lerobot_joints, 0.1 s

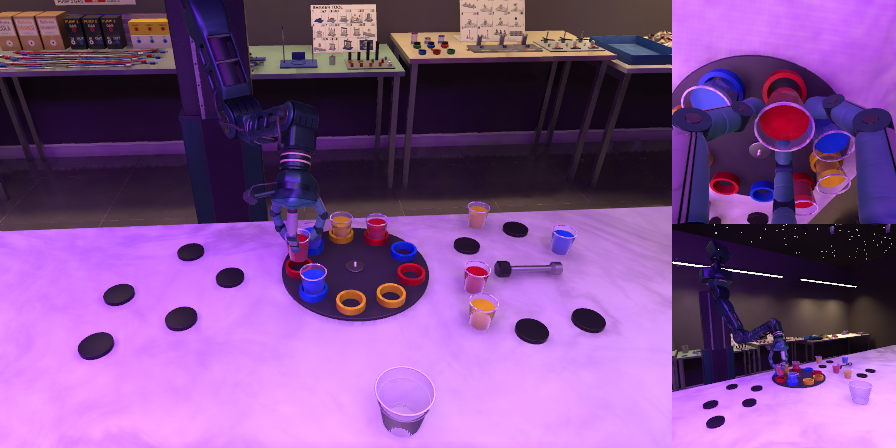R joints -29 24 89 -26 -82 -142, 522 191 92, 0 0 -100, -98 22 0, 43, tips 0 -29 152, 26 15 152, -26 15 152. Torso joints 813. Base. Camera 1371 156 671, -83 11 -54, 13 99 0
{"j1.pos": -29.0, "j2.pos": 24.2, "j3.pos": 89.3, "j4.pos": -25.5, "j5.pos": -82.3, "j6.pos": -142.0, "grip.pos": 29, "thumb_x.pos": 0.0, "thumb_y.pos": -29.4, "thumb_z.pos": 151.9, "index_x.pos": 26.2, "index_y.pos": 15.1, "index_z.pos": 152.3, "middle_x.pos": -25.7, "middle_y.pos": 14.8, "middle_z.pos": 151.8, "t1.pos": 813.3, "forward.pos": 0.0, "left.pos": 0.0, "turn_left.pos": 0.0}

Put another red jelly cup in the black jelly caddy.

{"j1.pos": -28.9, "j2.pos": 23.4, "j3.pos": 86.1, "j4.pos": -25.8, "j5.pos": -78.7, "j6.pos": -140.3, "grip.pos": 19, "thumb_x.pos": 0.0, "thumb_y.pos": -19.5, "thumb_z.pos": 148.3, "index_x.pos": 13.2, "index_y.pos": 7.1, "index_z.pos": 146.3, "middle_x.pos": -14.1, "middle_y.pos": 7.8, "middle_z.pos": 147.4, "t1.pos": 813.3, "forward.pos": 0.2, "left.pos": 0.0, "turn_left.pos": 0.0}
